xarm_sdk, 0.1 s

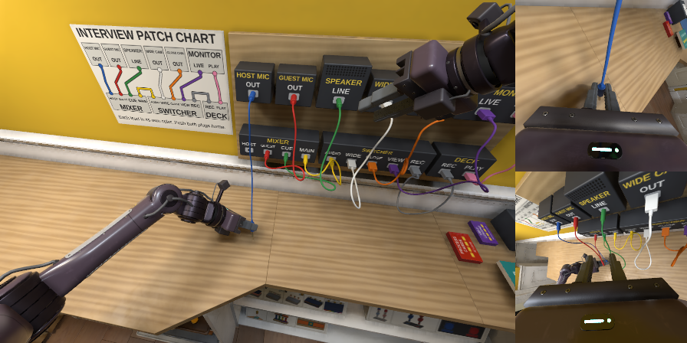R 488 -225 463, 57 42 -71, -2 -86 -52, 30. L 520 -1 49, 13 -73 -67, -69 -55 47, 12. Base. Head -2 44. Camera 138 -5 660, 72 -3 -70, -4 -100 0
right.set_servo_cartesian([487.7, -225.1, 463.2, -144.0, -28.6, -20.3])
right.set_gripper_position(228)
left.set_servo_cartesian([520.4, -1.1, 49.0, 145.1, -35.0, -29.2])
left.set_gripper_position(96)
base.move(0.0, 0.0, 0.0)
head.move(-2.4, 44.0)

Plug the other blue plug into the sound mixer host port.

right.set_servo_cartesian([487.8, -224.9, 463.2, -144.0, -28.7, -20.3])
left.set_servo_cartesian([525.7, 0.9, 55.0, 150.4, -40.7, -35.5])
left.set_gripper_position(4)
